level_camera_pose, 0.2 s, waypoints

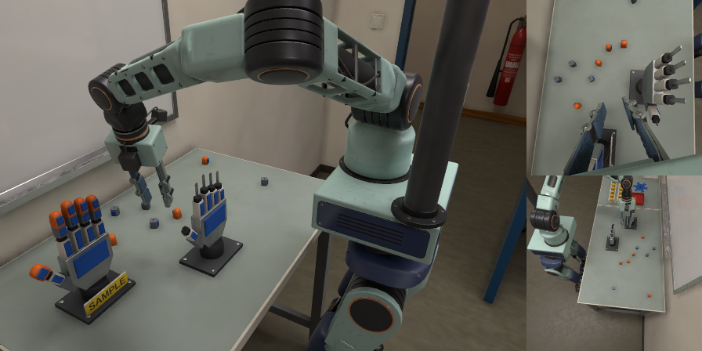R -232 470 755, 6 95 29, 98 -1 -18, 38. Base. Camera 644, 0 48 88, 100 -1 0
R442617439506595529598499482038 B500500500

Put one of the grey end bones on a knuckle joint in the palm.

R437626450501598519600500495038
